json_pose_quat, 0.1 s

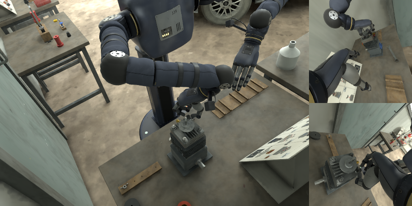R 452 -166 211, 1 -4 -100, -76 -65 2, 9, tips 17 30 106, 18 64 108, 7 43 74, -10 40 66, -21 39 59. L 440 75 248, 3 -19 -98, -47 87 -18, 96, tips 15 14 122, 21 -109 123, 4 -109 124, -13 -109 121, -28 -107 100. Base. Camera 896 -456 894, -63 25 -74, 52 84 -16
{"right": {"position": [0.452, -0.166, 0.211], "rotation": [0.017, 0.907, -0.420, 0.014], "gripper": 0.009, "thumb": [0.017, 0.030, 0.106], "index": [0.018, 0.064, 0.108], "middle": [0.007, 0.043, 0.074], "ring": [-0.010, 0.040, 0.066], "little": [-0.021, 0.039, 0.059]}, "left": {"position": [0.440, 0.075, 0.248], "rotation": [0.006, 0.241, -0.966, 0.095], "gripper": 0.096, "thumb": [0.015, 0.014, 0.122], "index": [0.021, -0.109, 0.123], "middle": [0.004, -0.109, 0.124], "ring": [-0.013, -0.109, 0.121], "little": [-0.028, -0.107, 0.100]}, "base": [0.000, 0.000, 0.000]}

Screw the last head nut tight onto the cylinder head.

{"right": {"position": [0.451, -0.166, 0.211], "rotation": [0.011, 0.907, -0.421, 0.014], "gripper": 0.008, "thumb": [0.017, 0.031, 0.107], "index": [0.018, 0.063, 0.108], "little": [-0.021, 0.039, 0.060]}, "left": {"thumb": [0.015, 0.015, 0.122], "index": [0.021, -0.108, 0.123], "ring": [-0.013, -0.110, 0.121], "little": [-0.028, -0.107, 0.099]}}
